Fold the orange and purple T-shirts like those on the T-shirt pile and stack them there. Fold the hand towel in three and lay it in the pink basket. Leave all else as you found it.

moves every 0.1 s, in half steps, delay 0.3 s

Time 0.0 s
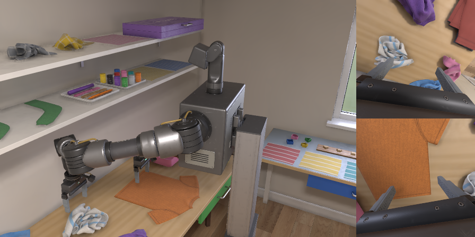C522 R453746641500600500463500407110e528706628 L389724550500600500463500407110e416636500

hold
R500498503
R493494510505500504500
R483488524511500509500
R472480540518500514500
R461468552522500521500
R451456562527500527500e501492560
R443444568532498534500e502486572
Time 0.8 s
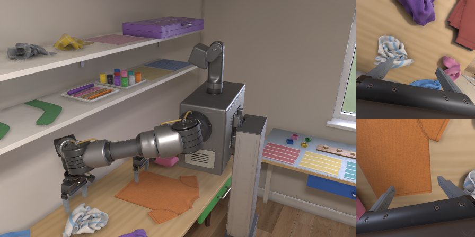C522 R451744644496600505463503407110e528705633 L389724550500600500463500407110e416636500

R439436566532496538500
R439428558530490542500
R444424549527486545500
R455426537520480542500e516458609
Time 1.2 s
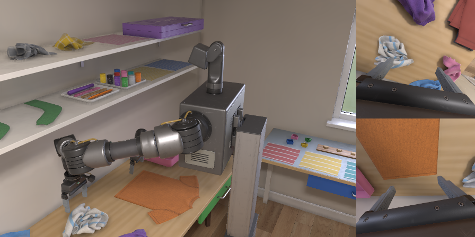C522 R440735657476594525462515409110e528702648 L389724550500600500463500407110e416636500

R470434524515476538500e518446612
R489450513508472531500e526436616
R514472502501470522500e536428612
R543490501494468512500e543416609
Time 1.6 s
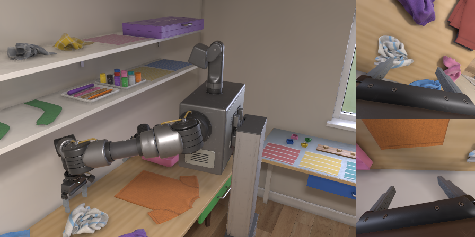C522 R430720666447577536466520408110e531693671 L389724550500600500463500407110e416636500

R571512503489472498500e547412601
R600528513484476484500e550404594
R627540523481484474500e556400583
R651544533479494463500e561398575
